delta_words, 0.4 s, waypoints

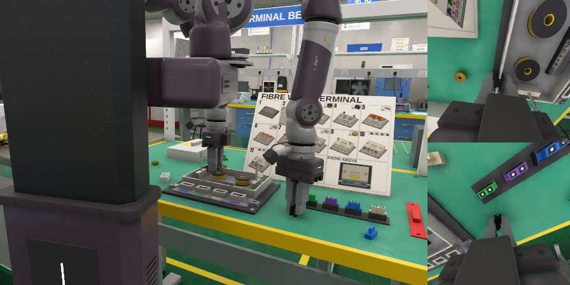R 197 288 648, 0 100 -1, 67 0 -75, 14. L 10 278 918, 0 100 0, -47 0 -88, 27. Base. Camera 308, 0 21 98, 100 -2 0

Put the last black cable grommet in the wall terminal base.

R left 13 up 61 away 56 cw 21 close 14 L left 26 up 74 away 3 ccw 7 open 31 B500500500
